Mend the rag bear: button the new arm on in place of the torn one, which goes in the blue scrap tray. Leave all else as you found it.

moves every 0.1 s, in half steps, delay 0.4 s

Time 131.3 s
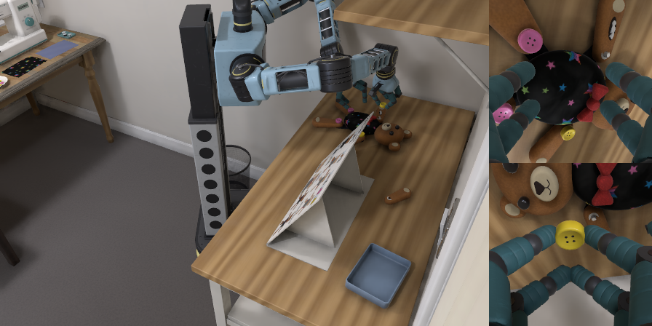C540 R615722588524595521431502572017t519483630i519517630m481506627r481494627e553653522 L598735610542590494588458478055t519536631i519464631m481465631r481535631e560646680

R448478468i502479490 L544508504506508522500
R447482469i502479490 L541514503504506519500
R445484470i502479490 L539518500503506517500
R444486472498500501500i502479490 L536522498502504515500
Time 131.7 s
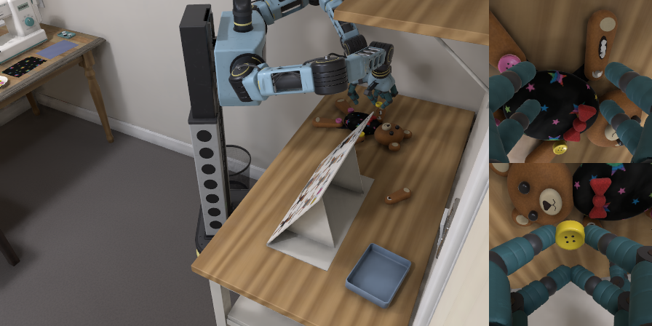C540 R608716581524595521431502572017t519483630i519517630m481506627r481494627e546649512 L609735614521598497593479471054t519535631i519465631m481465631r481535631e562652679

R445488477i502479490 L533524497504504514500
R448490482t499513495i502479490 L530524496503504512500
R451492485i502479490 L527522495503504510500
R458494488i502479490 L525520495502502508500
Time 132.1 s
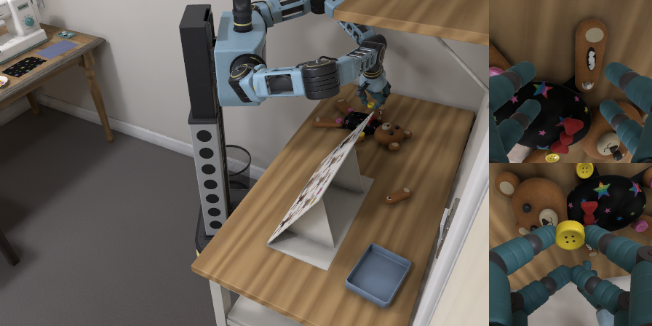C540 R599713575524595522430501571017t519483630i519516630m481506627r481494627e539647504 L616738614508600499594492466054t519535631i519465631m481465631r481535631e565660673

R463496489i502479490 L518516494501502506500
Ri502479490 L510510497
R487498498i502479490
Ri502479490
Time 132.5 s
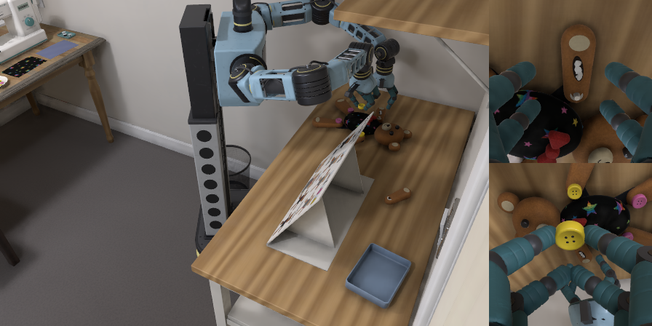C540 R590711571524595522430502572017t518483630i519516630m481506627r481494627e533647498 L621742613499600501593501464054t519535631i519465631m481465631r481535631e566667664

Ri502479490
Ri502479490
Rt501513495i502479490
Ri502479490
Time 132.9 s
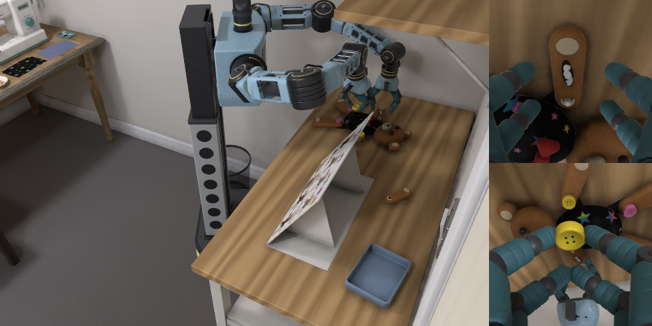C540 R586711570524595521430501572017t518483630i519516630m481506627r481494627e531648497 L623744612497600501593504463054t519535631i519465631m481465631r481535631e566669661

R498500504i501479490
Ri501479490 L498498504
Ri501479490
Ri501479490
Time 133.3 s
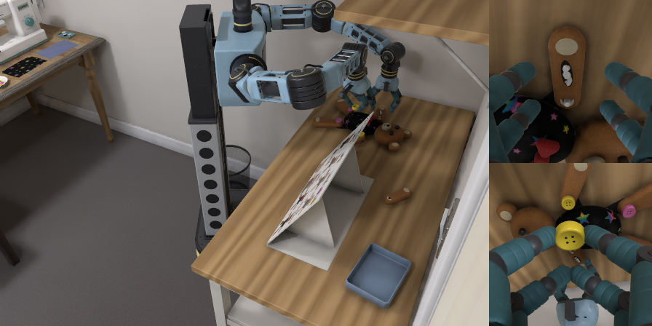C540 R586711570524595521430501571017t518483630i519516630m481506627r481494627e531648497 L624744612497600501593503463054t519535631i519465631m481465631r481535631e566669661

Ri501479490
Ri501479490
Ri501479490
Ri501479490 L497502502
Ri502479490 L496508500
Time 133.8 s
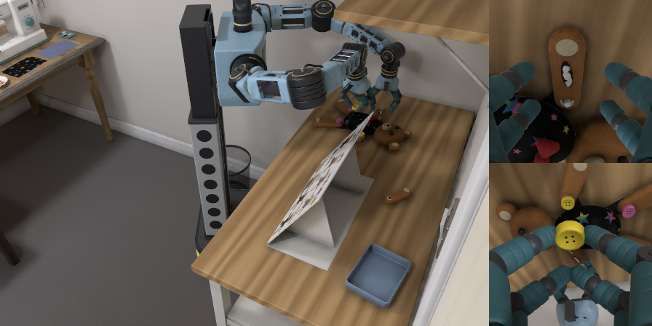C540 R586711570524595521430501571017t519483630i519516630m481506627r481494627e532648497 L624744613497600501593503463054t519535631i519465631m481465631r481535631e566669661

Ri502479490 L494516501
Ri502479490 L494520501
Ri502479490 L495524503
Ri502479490 L495526503
Ri502479490 L495528503
Ri502479490 L497526502
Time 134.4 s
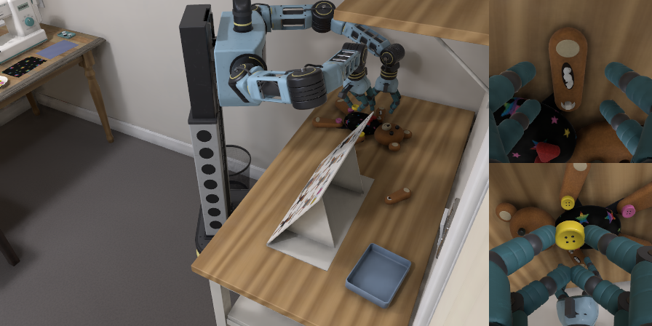C540 R586711570524595521430501571017t519483630i519516630m481506627r481494627e532648497 L623746613497600501593503463054t519535631i519465631m481465631r481535631e566669661

Ri502479490 L497524502499498498500
Ri502479490 L496520500
Ri502479490 L497514502
Ri502479490
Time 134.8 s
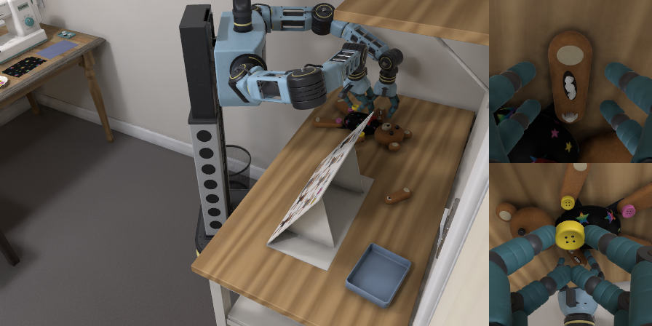C540 R586711570524595521430501571017t519483630i519516630m481506627r481494627e532648497 L623751613497600501593503463054t519535631i519465631m481465631r481535631e566673661

Ri502479490
Ri502479490
Ri502479490
Ri502479490
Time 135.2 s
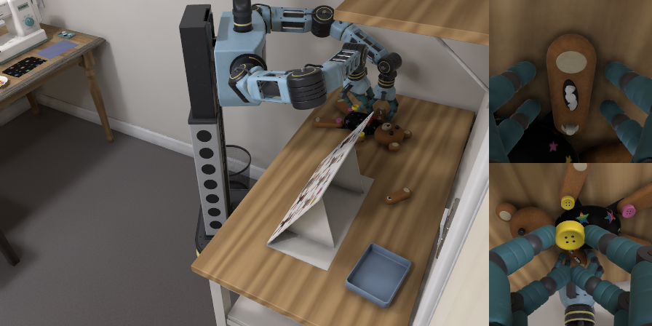C540 R586711570524595521430501571017t519483630i519516630m481506627r481494627e532648497 L623754613497600501593503464054t519535631i519465631m481465631r481535631e566674660

Ri502479490 Lt500488500i500512500m500512500r500488500
Ri502479490
Ri502479490 Lt500488500i500512500m500512500r500488500
Ri502479490 Li500505500m500505500r500494500
Ri502479490 Lt500499500i500501500r500498500
Ri502479490 Lt500492497i500512496m500512496r500488496
Ri502479490 Lt500484494i500524491m500523491r500477491
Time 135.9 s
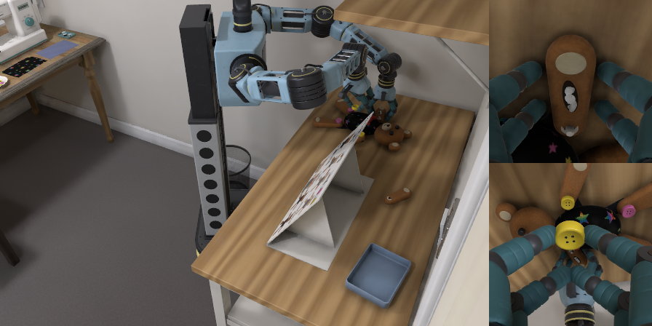C540 R586711570524595521430501571017t519483630i519516630m481506627r481494627e532648497 L623754613497600501593503464038t519526631i519472631m481472631r481528631e566674660

Ri502479490 Lt500481492i500529488m500528488r500472488
Ri502479490 Lr500474488
Ri502479490
Ri502479490 Li500529488m500528488r500474488
Ri502479490 Lt500482493i500530487m500529487
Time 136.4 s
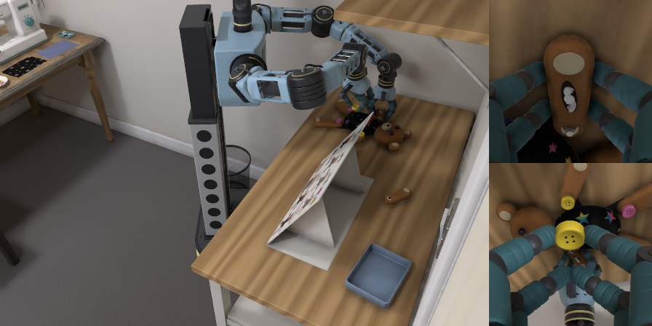C540 R586711570524595521430501571017t519483630i519516630m481506627r481494627e532648497 L623754613497600501593503464028t519521630i519476630m481478631r481521631e566674660

Ri502479490
Ri502479490
Ri502479490
Ri502479490
Ri502479490 L497498502
Ri502479490 L497496502
Ri502479490 L497492502
Ri502479490 L497490502
Ri502479490 L497488502
Ri502479490 L497488502
Ri502479490 L497488502
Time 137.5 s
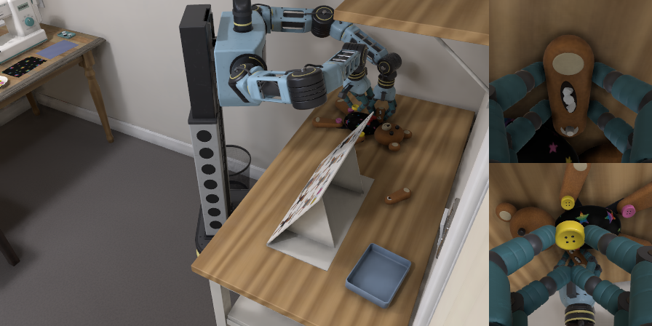C540 R586711570524595521430501571017t519483630i519516630m481506627r481494627e532648497 L623754613497600501593503464028t519521630i519476630m481478631r481520630e566674661

Ri502479490 L497488502
Ri502479490 L497490502
Ri502479490 L497490502
Ri502479490
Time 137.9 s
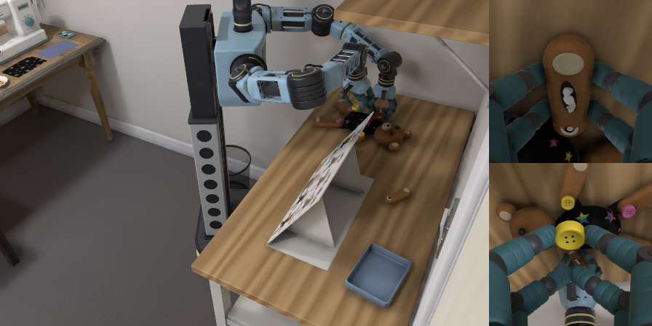C540 R586711570524595521430501571017t519483630i519516630m481506627r481494627e532648497 L623752613498600501593503464028t519521630i519476630m481478631r481520630e566673661

Ri502479490
Ri502479490
Ri502479490
Ri502479490
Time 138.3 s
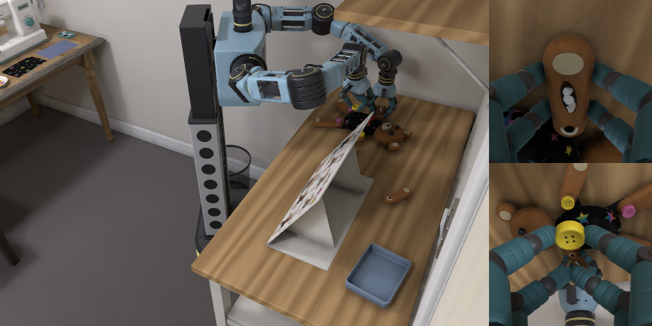C540 R586711570524595521430501571017t519483630i519516630m481506627r481494627e532648497 L622751613498600501593503464028t519521630i519476630m481478631r481520630e566672662

Ri502479490
Ri502479490 L498496501
Ri502479490 L498492501
Ri502479490 L497488502
Ri502479490 L497486502
Ri502479490 L498486504
Ri502479490 L498484501
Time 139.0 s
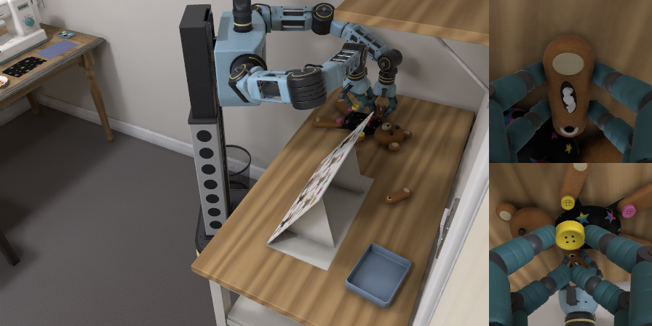C540 R586711570524595521430501571017t519483630i519516630m481506627r481494627e532648497 L623750613497600501593503464028t519521630i519476630m481478631r481520630e566672661

Ri502479490 L498486501
Ri502479490 L498486501
Ri502479490 L497490502
Ri502479490
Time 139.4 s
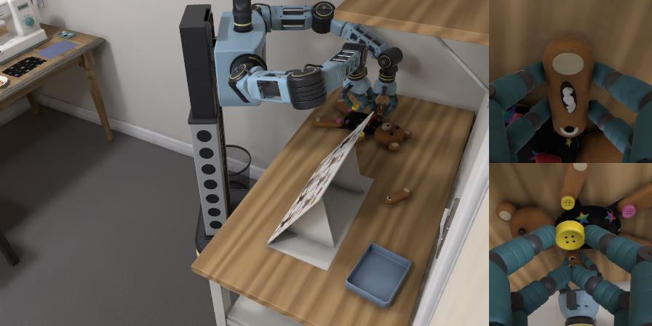C540 R586711570524595521430501571017t519483630i519516630m481506627r481494627e532648497 L623748613498600501593503464028t519521630i519476630m481478631r481520630e566670662

Ri502479490
Ri502479490
Ri502479490
Ri502479490
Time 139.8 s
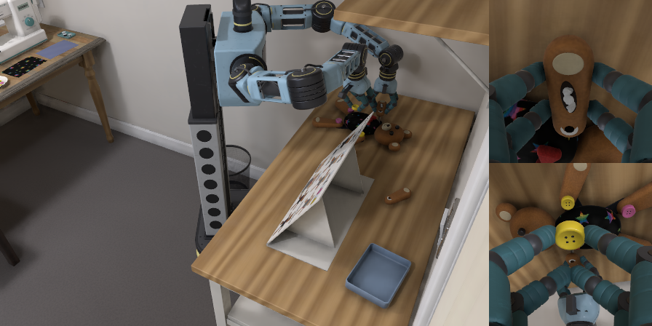C540 R586711570524595521430501571017t519483630i519516630m481506627r481494627e532648497 L622746613498600501593503464028t519521630i519476630m481478631r481520630e566669662

Ri502479490 L497486502
Ri502479490 L494464501
Ri502479490 L491438501
Ri502479490 L489416497
Ri502479490 L487402498
Ri502479490 L485398497
Ri502479490 L485404497
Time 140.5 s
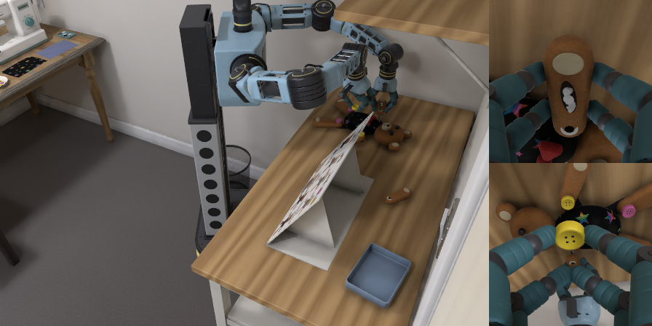C540 R586711570523595521430501571017t519483630i519516630m481506627r481494627e532648497 L622743613498600501593503464028t519521630i519476630m481478631r481520630e566666664

Ri502479490 L487418498e493460492
Ri502479490 L492440498
Ri502479490 L496468500
Ri502479490
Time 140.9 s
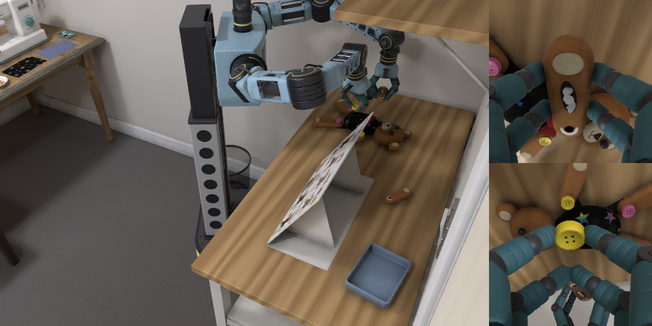C540 R586711570524595521430501571017t519483630i519516630m481506627r481494627e532648497 L620726612498600501593502464028t519521630i519476630m481478631r481520630e565658666

Ri502479490
Ri502479490 L497498502
Ri502479490
Ri502479490
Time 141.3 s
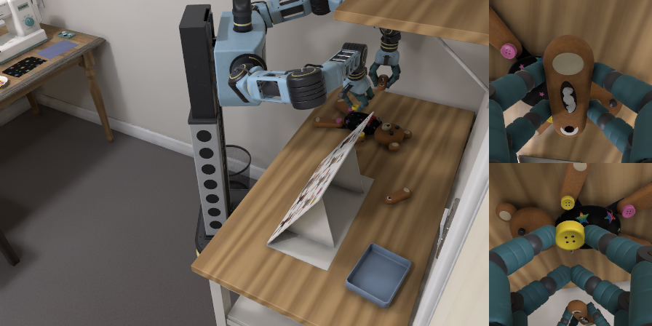C540 R586711570524595521430501571017t519483630i519516630m481506627r481494627e532648497 L619716611498600501593503464028t519521630i519476630m481478631r481520630e564653665

R498496501i502479490 L498496501
R498486501i502479490e502484503 L498488501e501492495
R499472503i502479490e502470503 L498474501e501476495
R499458503i502479490e502456503 L497458502e501462497
R497446502i502479490e501452502 L497444502t500483494i500531486m500529486e501454497
R497440502i502479490e501448502 L498440504e500450496
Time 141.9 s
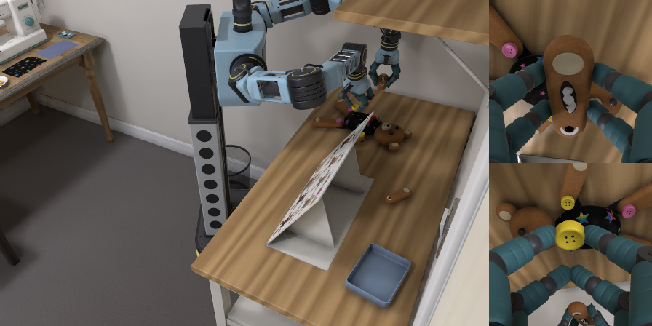C540 R586711570524595521430501571017t519483630i519516630m481506627r481494627e532647497 L619716611497600501593503464028t519521630i519476630m481478631r481520630e564653665

R498444501i502479490e501450502 L498444504e500452496
R498452501i502479490e503454501 L497452502e500456496
R498454501i502479490e503456501 L497454502e502458496
R498452501i502479490e503454501 L497452502e502456496
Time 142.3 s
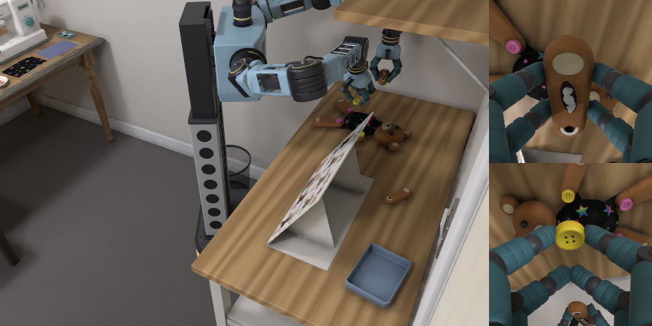C540 R586703570524595521430501571017t519483630i519516630m481506627r481494627e531639497 L619708611498600501593503464028t519521630i519476630m481478631r481520630e564645665

R498448501i502479490e503452501 L497450502e501454497
R497448502i502479490e503450501 L497450502e501454495
R497448502i502479490e503450501 L497448502e501454495
R497450502i502479490e504450502 L498450501e501454495
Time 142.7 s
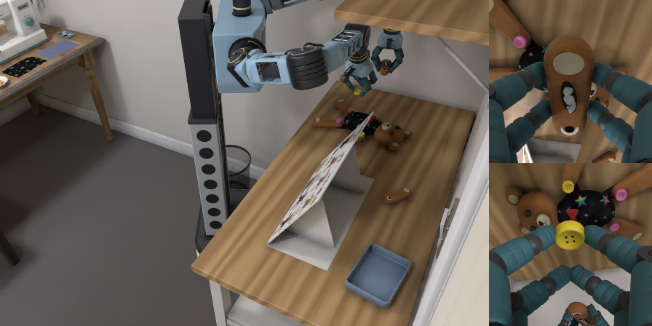C540 R586694570524595521430501571017t519483630i519516630m481506627r481494627e531630497 L619699611497600501593503464028t519521630i519477630m481478630r481520630e564636665

R498450501i502479490e504450502 L499450503e501452495
R498450501i502479490e504450502 L498450504e500452496
R498452501i502479490e504452502 L497450502e501454497
R498458504i502479490e504452502 L497458502e502458496
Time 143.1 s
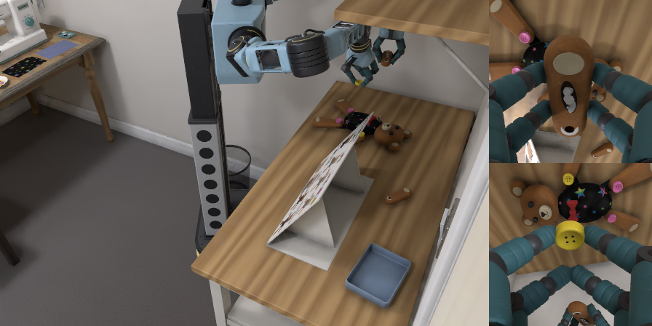C540 R586685570524595521430501571017t519483630i519516630m481506627r481494627e531621497 L619690611497600501593503464028t519521630i519477630m481478630r481520630e564627665

R498472504i502479490e505464501 L497472502e502470496
Ri502479490
Ri502479490
Ri502479490
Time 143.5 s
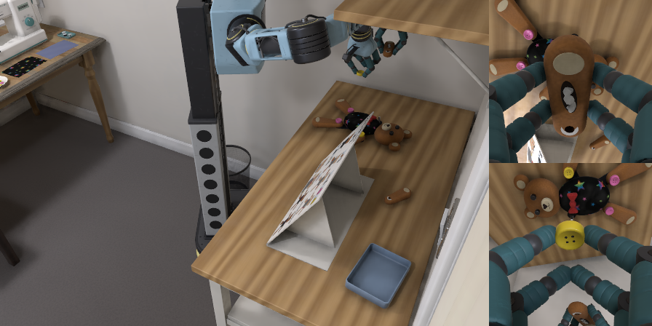C540 R586676570524595521430501571017t519483630i519516630m481506627r481494627e531612497 L619681611498600501593503464028t519521630i519477630m481478630r481520630e564618665

Ri502479490
Ri502479490
Ri502479490
Ri502479490 B500499498
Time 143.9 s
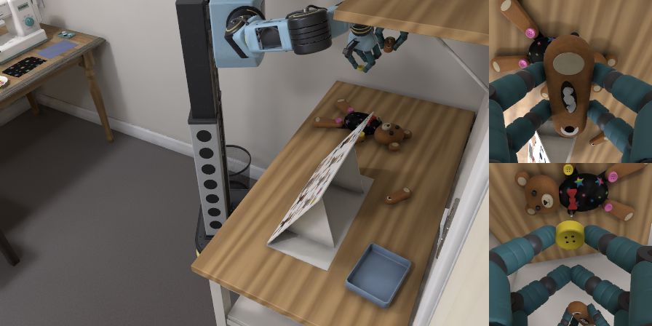C540 R586674570523595521430501571017t519483630i519516630m481506627r481494627e532610497 L619679611497600501593503464028t519521630i519477630m481478630r481520630e564616665

Ri502479490 B499495492
R497498499i502479490 B498490482
Ri502479490 B498484470
Ri502479490 B497477459
Ri503479490 B495472450
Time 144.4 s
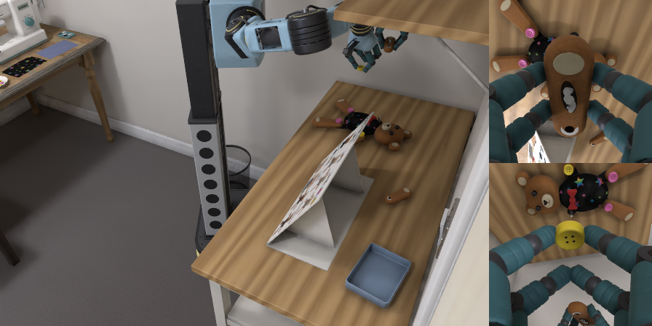C540 R586674570524595521430501572017t519483630i519516630m481506627r481494627e530610496 L619679611497600501593503464028t519521630i519477630m481478630r481520630e564616664

Ri503479490 B494468443
Ri503479490 B494464436
Ri503479490 B493461430
Ri503479490 B492459425
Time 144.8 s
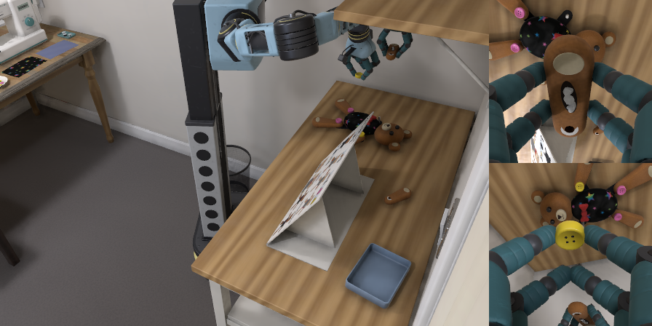C540 R580673551526595518438501579017t519483630i519516630m481506627r481494627e514610481 L617679589497600501589503454028t519521630i519477630m481478630r481520630e568616644

Ri503479490 B491458423
Ri503479490 B491457422
Ri503479490 B492457423
Ri503479490 B492459426
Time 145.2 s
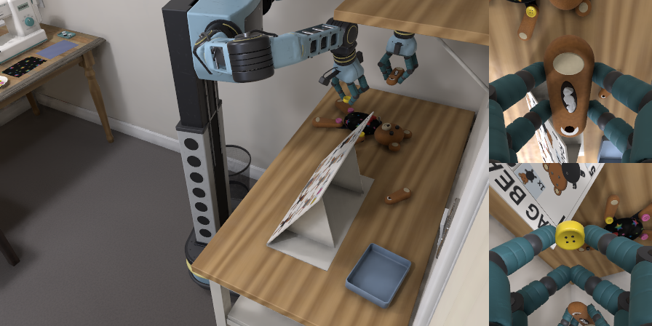C540 R562674515529595513455501589017t519483630i519516630m481506627r481494627e482610459 L606679544498600502578503437028t519521630i519477630m481478630r481520630e569616608

Ri503479490 B492462430
Ri503479490 B493464435
Ri503479490 B495468442
Ri503479490 B496473450
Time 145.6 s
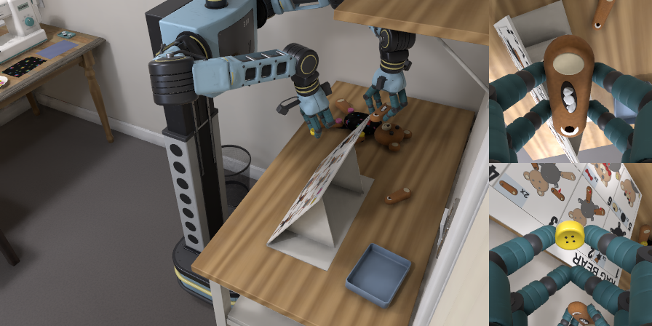C540 R532673479531595506478501597017t519483630i519516630m481506627r481494627e442610444 L581678497498600502561503421028t519521630i519477630m481478630r481520630e561616568

Ri503479490 B496478460
Ri503479490 B497483470
Ri503479490 B498489481
Ri503479490 B500496492
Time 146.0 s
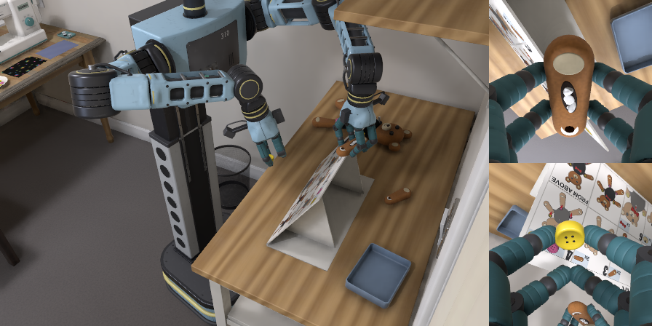C540 R502673456532595500497501600017t519483630i519516630m481506627r481494627e410610439 L554678464499600503545503411028t519521630i519477630m481478630r481520630e549616539

Ri503479490
Ri503479490
Ri503479490
Ri503479490
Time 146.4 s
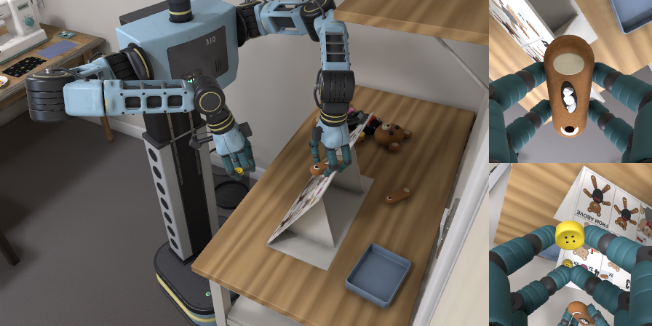C540 R488673449532595497505501600017t519483630i519516630m481506627r481494627e398610439 L541678452499600503537503407028t519521630i519477630m481478630r481520630e544616530

Ri503479490
Ri503479490
Ri503479490
Ri503479490
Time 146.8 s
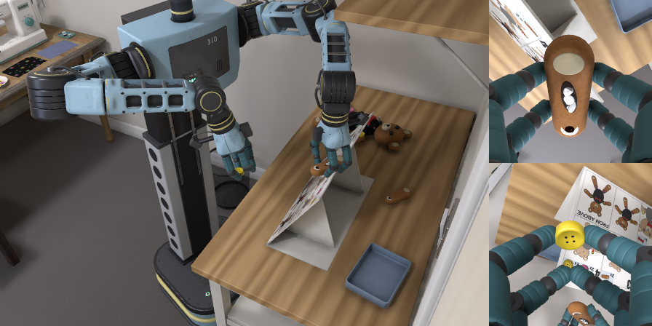C540 R490673449532595497505501600017t519483630i519516630m481506627r481494627e398610439 L542679453499600502537503407028t519521630i519477630m481478630r481520630e544616530

Ri503479490
Ri503479490
Ri503479490
Ri503479490
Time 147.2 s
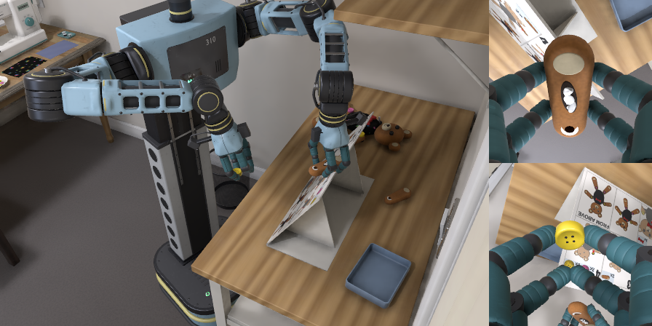C540 R489673449532595497505501600017t519483630i519516630m481506627r481494627e398610439 L542679452499600503537503407028t519521630i519477630m481478630r481520630e544616530

Ri503479490 L501498506
Ri503479490 L504498511 B501499498
Ri503479490 L507500517500498500500 B502497496
Ri503479490 L510500522 B503496494
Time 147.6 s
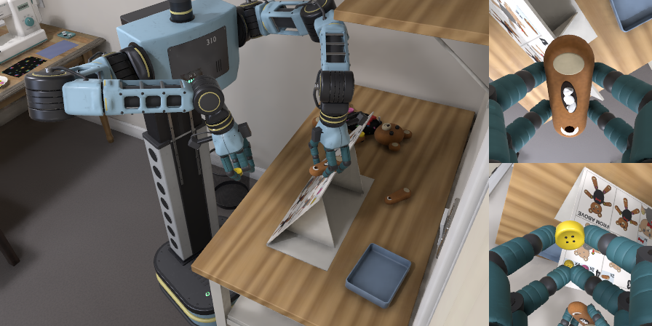C540 R489673449532595497505501600017t519483630i519516630m481506627r481494627e398610439 L542679453499600503537503407028t519521630i519477630m481478630r481520630e544616530

Ri503479490 L511500526500496500500 B504496493
Ri503479490 L514498531500496500500 B505495492
Ri503479490 L518498538500494500500 B506494490
Ri503479490 L522498545500494500500 B506493488
